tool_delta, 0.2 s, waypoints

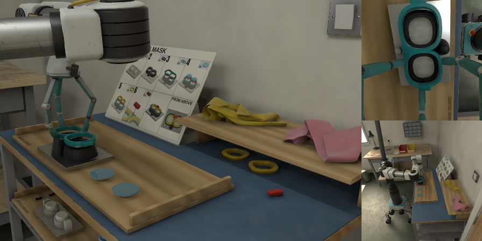R -303 306 956, 0 100 0, -100 0 -9, 78, tips 0 -43 199, 42 24 199, -39 23 200. Base. Camera 380, 0 28 96, 100 -1 0

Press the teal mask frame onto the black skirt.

R499501502500500500485t500511499i486491498m514491498 B500500500
